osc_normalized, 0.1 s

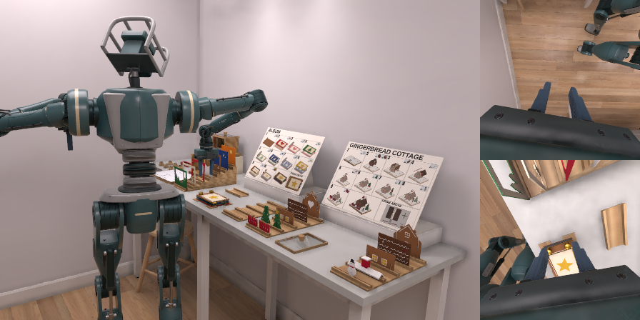R 235 -354 121, 1 0 -100, 13 -99 0, 46. L 304 260 262, -1 -1 -100, -100 -6 1, 36. Base. Camera -1595 184 574, 91 -36 -20, -36 -93 3

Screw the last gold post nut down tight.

[0.051, 0.028, 0.068, 0.000, 0.000, 0.000, 0.16, 0.000, 0.000, 0.000, 0.000, 0.000, 0.000, 0.35, 0.000, 0.000, 0.000]
